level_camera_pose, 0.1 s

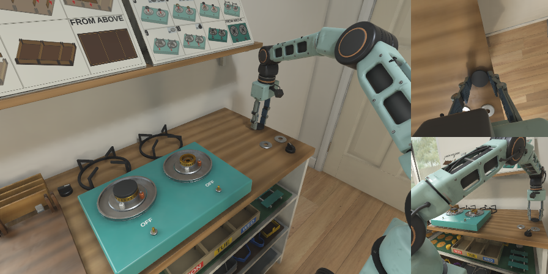R 217 480 872, -4 100 5, 76 0 64, 48. Base. Camera 1291, -1 53 85, 100 2 0
R554620468496600505576500564048 B500500500

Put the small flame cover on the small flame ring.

R554619468496600505576500564038
